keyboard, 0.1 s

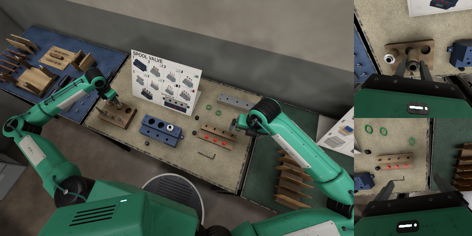R 251 708 228, 0 100 0, 95 0 -31, 110. L -413 800 466, 0 100 0, 77 0 -64, 36. Base. Camera 942, -6 92 39, 100 7 0

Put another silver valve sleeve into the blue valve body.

L> d19 r6 s10 e5 x10
